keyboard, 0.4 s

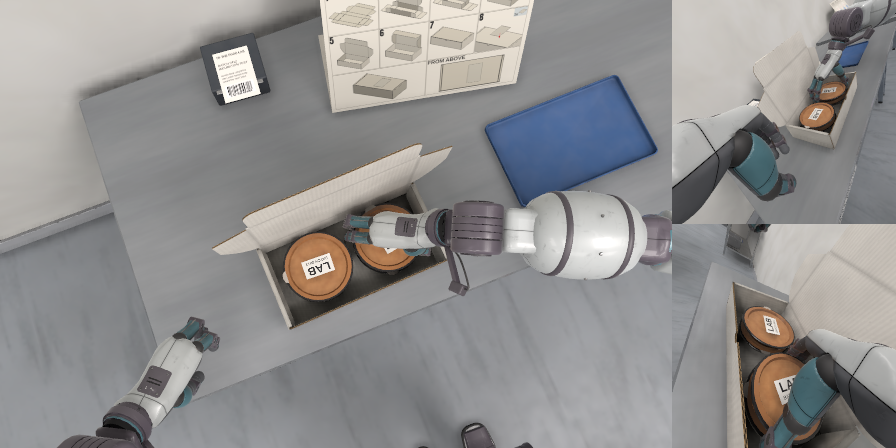R 105 1031 152, -3 100 2, -97 -3 23, 119, tips 22 -18 149, 30 136 150, 6 135 151. L -224 885 -72, 10 99 5, -27 7 -96, 37, tips 21 -30 153, 30 -86 155, 6 -87 154. Base. Camera 1079, 0 98 18, 100 0 0

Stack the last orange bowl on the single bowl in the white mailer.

R> d3 r54 s3 x1 thumb 1 -9 -3 index 1 14 -6 middle -1 7 -2 L> d27 r55 w51 i3 q8 j1 x2 index 0 -1 0 middle 0 -2 0
